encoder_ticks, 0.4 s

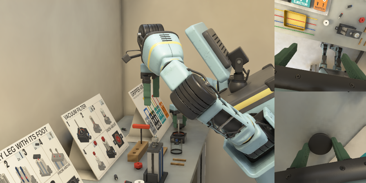R joints 134 81 -107 84 -88 84 45, 462 -597 32, 0 -1 -100, 67 74 -1, 54. L joints 170 48 -94 97 128 -115 57, 411 263 385, 0 0 -100, 0 -100 0, 110. Torso joints 331. Base. Camera 108 1498 679, 27 -94 -21, -96 -27 -2
3569,2973,827,3003,1045,3007,2556,54,3981,2589,978,3150,3506,735,2698,110,331,0,0,2048

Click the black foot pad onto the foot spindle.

3638,2968,909,2993,1040,3156,2553,44,3980,2589,978,3150,3505,735,2698,110,331,0,0,2048
